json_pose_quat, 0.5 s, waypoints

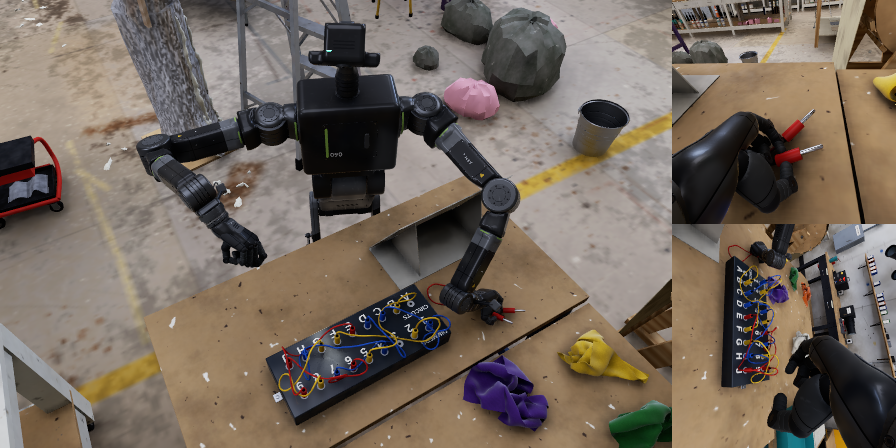R 434 -302 334, 41 -11 -91, 25 97 0, 16, tips 17 25 106, 17 69 108, 6 43 74, -10 41 66, -22 39 60. L 451 410 -1, 30 40 -87, 79 -61 -1, 2, tips 19 -34 106, 20 -59 107, 6 -43 67, -10 -40 59, -22 -40 53. Base. Camera 1167 -92 1365, -64 2 -77, 7 100 -3
{"right": {"position": [0.434, -0.302, 0.334], "rotation": [0.216, 0.125, 0.968, -0.028], "gripper": 0.016, "thumb": [0.017, 0.025, 0.106], "index": [0.017, 0.069, 0.108], "middle": [0.006, 0.043, 0.074], "ring": [-0.010, 0.041, 0.066], "little": [-0.022, 0.039, 0.060]}, "left": {"position": [0.451, 0.410, -0.001], "rotation": [0.116, -0.867, -0.426, -0.231], "gripper": 0.002, "thumb": [0.019, -0.034, 0.106], "index": [0.020, -0.059, 0.107], "middle": [0.006, -0.043, 0.067], "ring": [-0.010, -0.040, 0.059], "little": [-0.022, -0.040, 0.053]}, "base": [0.000, 0.000, 0.000]}

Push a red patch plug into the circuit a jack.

{"right": {"position": [0.435, -0.302, 0.335], "index": [0.017, 0.070, 0.107], "little": [-0.022, 0.039, 0.059]}, "left": {"position": [0.451, 0.410, 0.034], "rotation": [0.087, -0.855, -0.463, -0.216], "gripper": 0.000, "thumb": [0.020, -0.051, 0.096], "index": [0.022, -0.043, 0.098], "middle": [0.006, -0.044, 0.063], "ring": [-0.010, -0.041, 0.057], "little": [-0.022, -0.042, 0.051]}, "base": [0.001, 0.000, -0.001]}
